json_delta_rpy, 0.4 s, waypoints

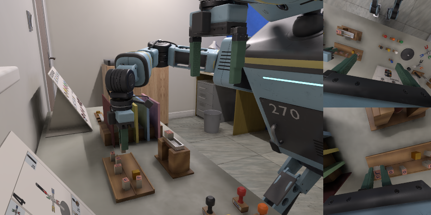R 534 -302 61, 0 0 -100, 10 100 0, 19. L 432 -6 312, 0 0 -100, 0 100 0, 110. Base. Camera 735 349 365, -45 -86 -26, -89 46 -1

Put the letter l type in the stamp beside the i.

{"right": {"position": {"x": -16.4, "y": 11.0, "z": 35.9}, "rotation": {"roll": 0.1, "pitch": 0.1, "yaw": -12.0}, "grip": 0.00}, "left": {"position": {"x": -0.1, "y": 0.0, "z": 0.0}}}
